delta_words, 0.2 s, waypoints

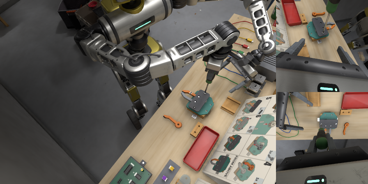R 203 652 433, -3 100 -1, -45 -2 -90, 29. L 289 764 463, -71 65 -27, -35 0 94, 110. Base. Camera 881, -13 86 49, 99 15 0

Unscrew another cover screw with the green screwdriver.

R right 1 up 7 cw 18 close 29 L right 0 B500500500
